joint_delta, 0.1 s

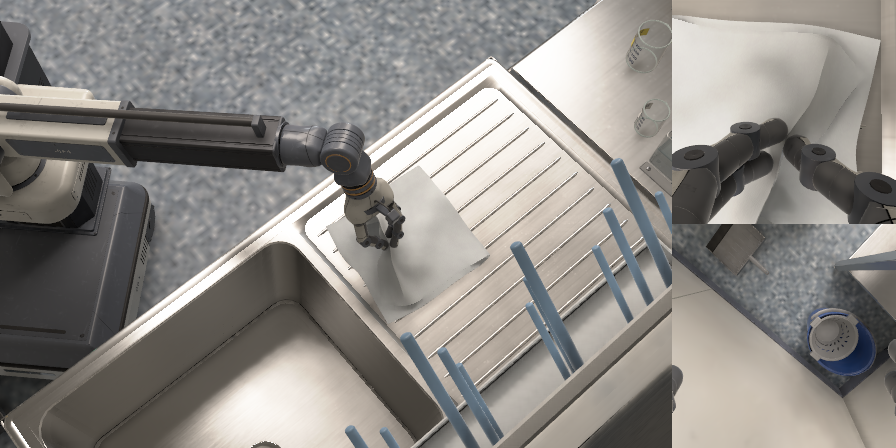R joints -18 109 225 0 -109 -72, 629 23 1022, 0 0 -100, 0 100 0, 126, tips 0 -75 146, 12 74 147, -12 74 147. L joints 84 101 258 12 -79 50, 175 919 966, 24 35 -90, 71 -70 -9, 1, tips 0 8 147, 12 -6 148, -12 -14 146. Torso joints 549. Camera 808 888 2418, -41 -4 -91, -9 100 0

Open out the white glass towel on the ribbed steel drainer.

L500506499507495491499t500490495i500510496m500503499
